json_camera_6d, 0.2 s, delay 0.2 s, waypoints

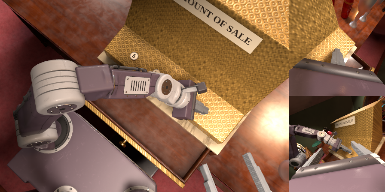R 199 164 615, -27 -86 44, 95 -16 28, 110. L 194 47 841, 62 28 73, -16 96 -23, 0. Camera 2060, -2 -25 -97
{"right": {"position": [0.199, 0.164, 0.615], "rotation": [0.174, -0.489, -0.855, 0.946, -0.157, 0.283], "gripper": 0.110}, "left": {"position": [0.194, 0.047, 0.841], "rotation": [0.765, -0.025, -0.644, -0.165, 0.958, -0.233], "gripper": 0.000}}

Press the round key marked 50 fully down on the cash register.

{"right": {"position": [0.199, 0.162, 0.616], "rotation": [0.174, -0.491, -0.854, 0.946, -0.157, 0.283], "gripper": 0.110}, "left": {"position": [0.193, 0.045, 0.837], "rotation": [0.775, -0.022, -0.632, -0.166, 0.957, -0.238], "gripper": 0.000}}
